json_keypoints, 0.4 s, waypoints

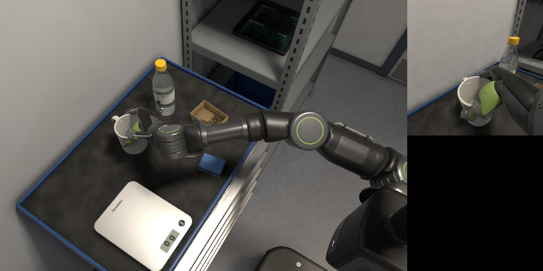R 725 50 123, 61 35 -71, 50 -86 0, 73, tips 15 3 113, 25 95 111, 6 89 114, -12 88 111, -28 87 96. Camera 286 380 912, 27 -46 -85, -84 -54 2
{"arm": {"points": [652.2, 7.7, 207.8, 701.8, 90.5, 122.6, 748.6, 9.9, 122.5], "thumb": [14.6, 2.7, 112.5], "index": [24.9, 95.0, 111.1], "middle": [6.0, 89.4, 114.4], "ring": [-11.9, 88.2, 111.2], "little": [-27.9, 86.7, 95.9]}}

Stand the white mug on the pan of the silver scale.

{"arm": {"points": [612.4, 54.7, 207.3, 656.8, 136.6, 122.1, 703.6, 73.7, 122.1], "thumb": [19.7, 49.0, 105.6], "index": [23.9, 68.5, 113.1], "middle": [5.9, 72.8, 112.3], "ring": [-11.8, 83.1, 111.4], "little": [-27.8, 86.6, 96.0]}}
